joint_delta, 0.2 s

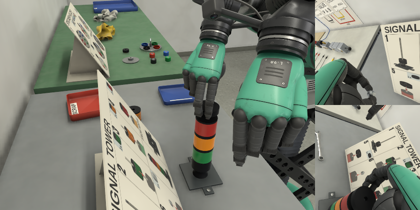R joints 114 -16 -90 65 -90 59 -152, 433 300 216, 0 0 -100, 55 84 0, 43, tips 14 17 124, 24 75 125, 6 75 125, -10 43 56, -22 42 51. L joints 149 85 -119 104 64 -98 66, 457 512 272, 1 0 -100, -56 -83 -1, 1, tips 16 -36 124, 17 -59 125, 6 -45 63, -10 -43 56, -22 -42 51. Torso joints 243. Base. Camera 614 761 518, -12 -84 -53, -99 15 -1

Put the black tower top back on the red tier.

R498500498501499498501486t501515497i500493499m500493498r500499500l500500500 L500500500500500500500499t502489496i501511496m500500500r500500499l501501500 B500500500
